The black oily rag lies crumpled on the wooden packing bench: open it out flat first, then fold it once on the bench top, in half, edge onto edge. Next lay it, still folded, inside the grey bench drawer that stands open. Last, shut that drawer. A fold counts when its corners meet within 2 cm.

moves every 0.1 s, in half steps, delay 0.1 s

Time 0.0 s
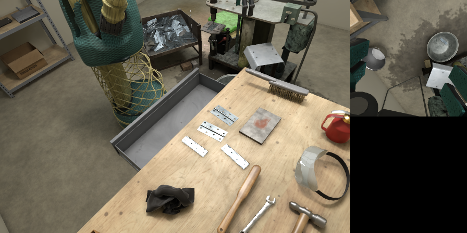C550 R571635528501600500495500600112e458538544

hold
R500504500
R500514500e500516500
R499530502e498532500
R499544502e500542500
R500550500e502544500
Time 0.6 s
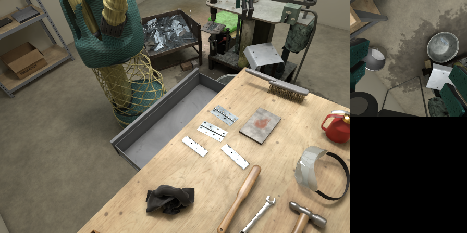C550 R571641528500600500495500600112e458544543

R500550500e502544500
R500542500e500542500
R500540500e500540500
R499538502e500540500
R500538502e500540500
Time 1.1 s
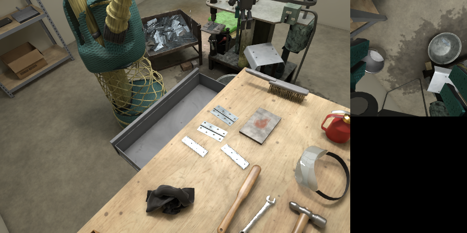C550 R571654528500600500495500600112e458556543

R500538500e500540500
R500538500e500540500
R498534500e498540500
R499522502e496532501
hold
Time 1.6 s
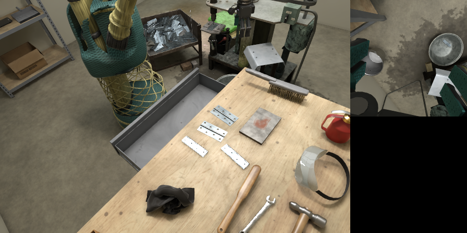C550 R571663528500600500495500600112e458566544

hold
R500500500
hold
hold
hold
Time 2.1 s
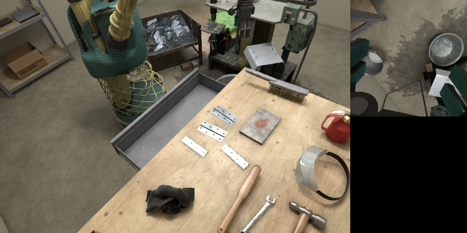C550 R571663528500600500495500600112e458566543

R501500496498500499500
R504504481495502497500
R506508464493502496500
R510512446490502494500
R512514427486502491500
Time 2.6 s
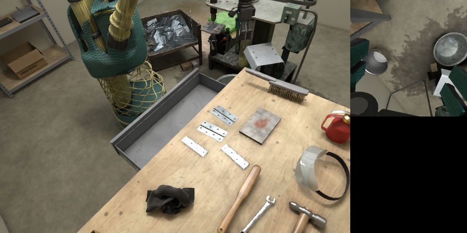C550 R572664523503600496496505600112e458567543

R514516409479502490500
R512516393477502489500
R511516378473502488500
R507512363468502485500e511510493
R504506351466498485500
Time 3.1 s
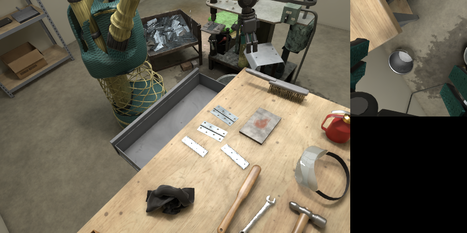C550 R575668494512596475500525597112e461569542

R498500342462496486500
R494492333460494487500
R488482332456492488500e516512496
R479472328455488490500
R471466332453484492500
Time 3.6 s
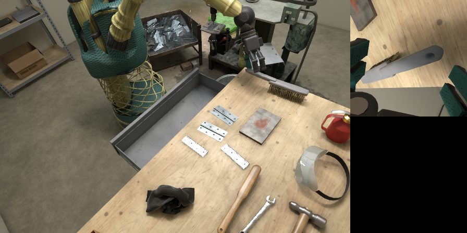C550 R573666444526577442499560580112e465573537

R467460339454482496500
R461452349455478500500e522516497
R455446359456474504500e520516497
R449446370457472508500e525520500
R447444385460470511500e527522502
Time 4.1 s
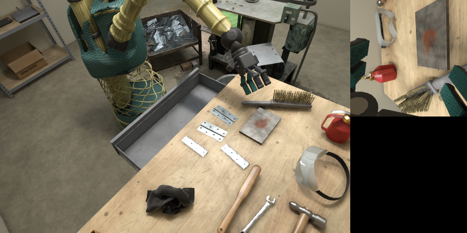C550 R564655407538554425484584552112e468576534

R445444396462468515500e526524498
R443440396463466519500e525526486
R438440385463460527500e522532464
R436450385470460532500e516534445
R438462393475462535500e512540436
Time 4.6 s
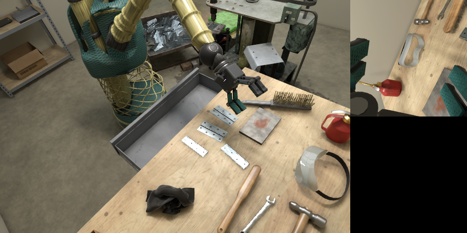C550 R547640375556538426454588511112e472583524

R433474405478462538500e506540429
R420488414483466541500e497536427
R411500424490470543500e490532429
R405510436494472546500e486530431
R397516446498476546500e485530436
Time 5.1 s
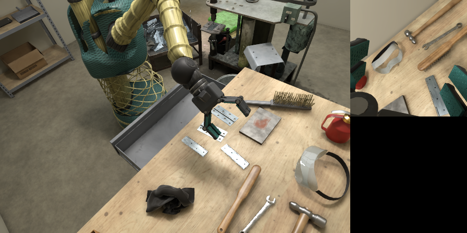C550 R528638354559552438426565483112e472591509

R393520455502480545500e484530440
R393522463507484546500e485530446
R394520469508488543500
R396516477509490541500
R402512486509494537500
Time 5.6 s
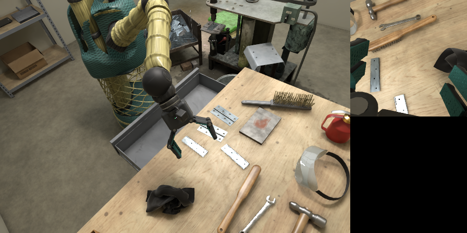C550 R496645342539578451408527470112e467600491

R412506492510496533500
R424502499509498529500
R433498503508498525500
R446494508506500519500
R461492511503500514500e486520466
